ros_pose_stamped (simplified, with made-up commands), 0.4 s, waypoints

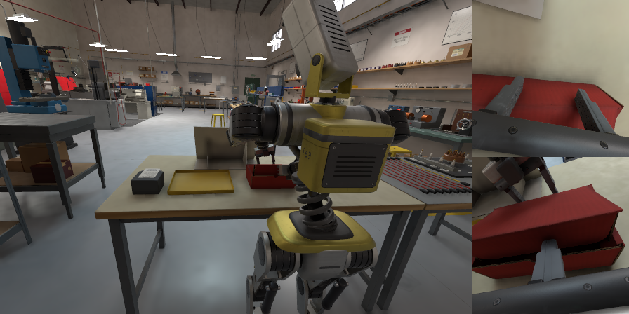R 394 -27 95, 87 11 -48, 10 -99 -5, 0. L 569 6 61, 1 -26 -97, 1 -97 26, 77. Base. Camera -512 311 485, 94 -10 -32, -9 -99 5
right_pose: {position: {x: 0.3941, y: -0.0271, z: 0.0952}, orientation: {x: -0.860, y: -0.028, z: -0.508, w: 0.045}}
right_gripper: {position: 0.0000}
left_pose: {position: {x: 0.5691, y: 0.0059, z: 0.0612}, orientation: {x: 0.992, y: 0.006, z: 0.002, w: 0.129}}
left_gripper: {position: 0.0771}
base: {forward: 0.0000, left: 0.0000, turn_left: 0.000}

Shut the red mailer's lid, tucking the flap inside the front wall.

right_pose: {position: {x: 0.3940, y: -0.0269, z: 0.0814}, orientation: {x: -0.856, y: -0.028, z: -0.513, w: 0.045}}
left_pose: {position: {x: 0.5681, y: 0.0051, z: 0.0602}, orientation: {x: 0.992, y: 0.005, z: 0.000, w: 0.130}}
left_gripper: {position: 0.0770}
base: {forward: -0.0002, left: 0.0000, turn_left: 0.000}
